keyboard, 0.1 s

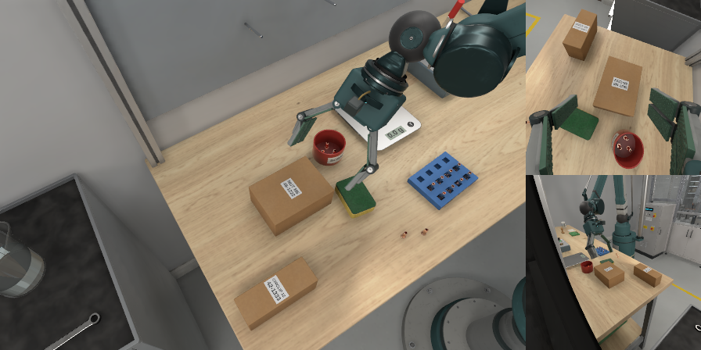R 103 657 437, -47 84 -29, -70 -15 70, 146. Camera 800, -4 85 53, 100 5 0

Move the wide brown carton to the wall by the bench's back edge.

> a3 f5 w2 k3 e4
